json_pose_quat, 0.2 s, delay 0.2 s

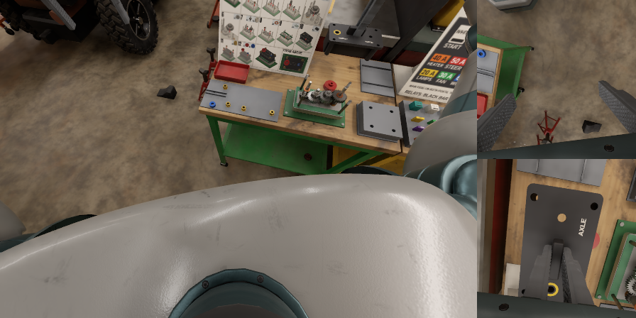R 675 -558 175, 0 0 -100, -93 38 0, 16. L 657 267 295, 0 0 -100, 0 100 0, 128. Head -10 69. Camera 112 -11 552, 35 -6 -93, -17 -98 0
{"right": {"position": [0.675, -0.558, 0.175], "rotation": [0.001, 0.557, -0.830, 0.001], "gripper": 0.016}, "left": {"position": [0.657, 0.267, 0.295], "rotation": [0.001, 0.000, -1.000, -0.001], "gripper": 0.128}, "head": [-0.176, 1.201]}

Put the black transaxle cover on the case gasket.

{"right": {"position": [0.604, -0.517, 0.212], "rotation": [0.000, 0.552, -0.834, 0.000], "gripper": 0.000}, "left": {"position": [0.657, 0.267, 0.294]}}
